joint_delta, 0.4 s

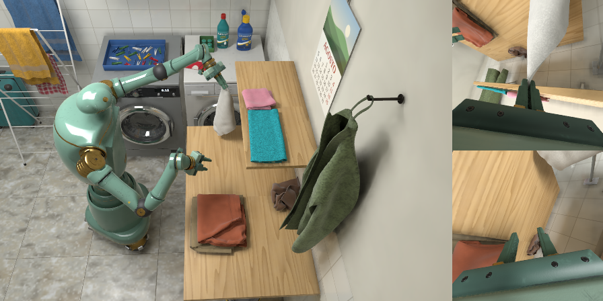R joints 60 30 -21 108 86 -110 -62, 615 -193 1054, 64 38 -67, 43 55 72, 39. L joints 106 21 -44 51 108 -97 -169, 720 162 1246, 56 -56 -61, 71 71 0, 3. Torso joints 272. Base. Camera 609 -1165 2450, 6 60 -80, 100 -6 3

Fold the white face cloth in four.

L433547486676468529578498 B500500500
